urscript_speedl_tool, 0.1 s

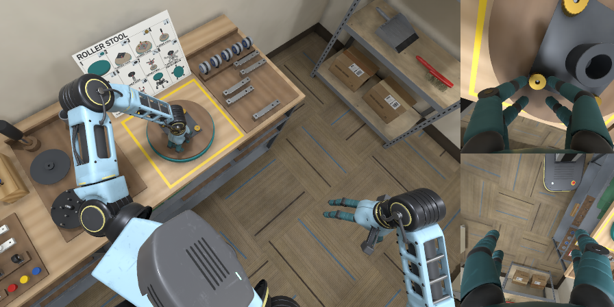R 385 673 72, 0 100 0, -86 0 51, 112, tips 19 -66 131, 19 66 131, -19 66 131, -19 -66 131. L -119 1012 423, 0 100 0, 47 0 88, 28, tips 19 22 131, 19 -22 131, -19 -22 131, -19 22 131. Base. Camera 1861, 8 93 35, 100 -9 0

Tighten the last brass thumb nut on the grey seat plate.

speedl(in_tool([0.000, 0.000, 0.000, 0.00, 0.00, 0.00]), a=5) # right
rq_move(0) # right
set_thumb([0.000, 0.000, 0.000]) # right
set_index([0.000, 0.000, 0.000]) # right
set_middle([0.000, 0.000, 0.000]) # right
set_ring([0.000, 0.000, 0.000]) # right
speedl(in_tool([-0.005, 0.015, 0.004, -0.08, -0.01, -1.12]), a=5) # left
rq_move(211) # left
set_thumb([0.000, -0.009, 0.000]) # left
set_index([0.000, 0.000, 0.000]) # left
set_middle([0.000, 0.000, 0.000]) # left
set_ring([0.000, 0.000, 0.000]) # left
set_base([0.000, 0.000, 0.00])
